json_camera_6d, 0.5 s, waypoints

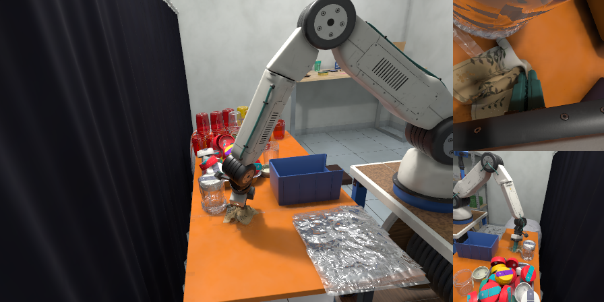R 59 195 929, 10 63 77, 30 -75 58, 2. Camera 564, -8 -92 -39
{"arm": {"position": [0.059, 0.195, 0.929], "rotation": [-0.949, -0.173, 0.265, 0.301, -0.754, 0.584], "gripper": 0.002}}

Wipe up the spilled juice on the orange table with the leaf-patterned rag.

{"arm": {"position": [0.076, 0.189, 0.943], "rotation": [-0.931, -0.136, 0.338, 0.320, -0.750, 0.579], "gripper": 0.002}}
